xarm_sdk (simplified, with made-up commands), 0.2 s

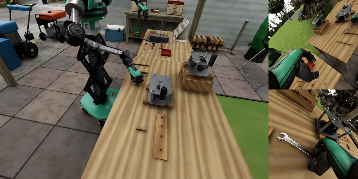R 444 -341 853, 0 0 -100, 90 -43 0, 12, tips 17 28 106, 18 66 108, 6 44 74, -10 40 66, -21 39 60. L 381 252 1172, 0 0 -100, -91 42 0, 36, tips 15 -22 124, 24 -72 125, 7 -73 125, -10 -40 66, -21 -39 60. Base. Camera 547 -1174 1447, -11 78 -62, 98 18 5
right.set_servo_cartesian([444.0, -341.0, 853.0, -179.9, 0.0, 64.2])
right.set_gripper_position(110)
right.move_thumb(17.4, 27.6, 106.1)
right.move_index(17.6, 66.5, 108.2)
right.move_middle(6.3, 43.6, 74.1)
right.move_ring(-10.0, 40.1, 66.1)
right.move_little(-21.4, 38.8, 59.5)
left.set_servo_cartesian([380.6, 251.6, 1172.3, -179.7, -0.1, -114.9])
left.set_gripper_position(316)
left.move_thumb(14.6, -21.6, 124.3)
left.move_index(23.6, -71.8, 125.4)
left.move_middle(6.6, -72.7, 125.2)
left.move_ring(-9.9, -40.4, 66.0)
left.move_little(-21.4, -38.9, 59.9)
base.move(0.0, 0.0, 0.0)

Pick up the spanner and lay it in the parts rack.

right.set_servo_cartesian([444.0, -340.9, 852.3, -179.9, -0.1, 64.6])
right.set_gripper_position(113)
right.move_index(17.7, 66.7, 108.4)
right.move_middle(6.3, 43.7, 73.7)
right.move_ring(-10.0, 40.2, 66.2)
right.move_little(-21.2, 38.8, 59.6)
left.set_servo_cartesian([380.6, 251.7, 1172.7, -179.7, -0.1, -114.9])
left.set_gripper_position(314)
left.move_thumb(14.7, -21.7, 123.9)
left.move_index(24.1, -71.0, 125.2)
left.move_middle(6.3, -73.4, 124.8)
left.move_ring(-9.9, -40.4, 65.8)
left.move_little(-21.3, -38.9, 59.9)
base.move(0.1, 0.0, 0.0)
